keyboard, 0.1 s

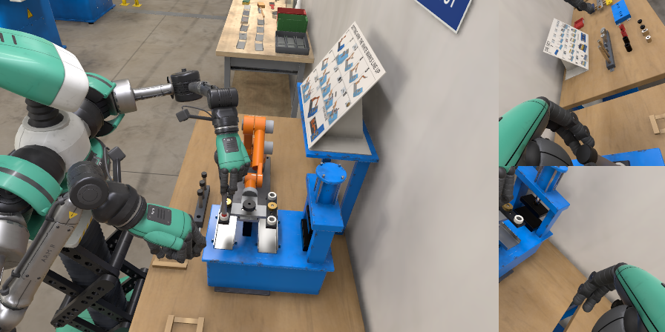R -107 531 374, 1 100 0, 99 -1 14, 37, tips 15 21 124, 24 73 125, 7 73 126, -10 40 66, -21 39 60. L -27 594 619, -2 100 -3, -32 2 95, 14, tips 15 -31 124, 24 -60 126, 6 -59 125, -10 -43 56, -22 -42 51. Base. Camera 1005, 4 64 76, 100 -6 0

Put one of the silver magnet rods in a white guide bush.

L> f8 x14
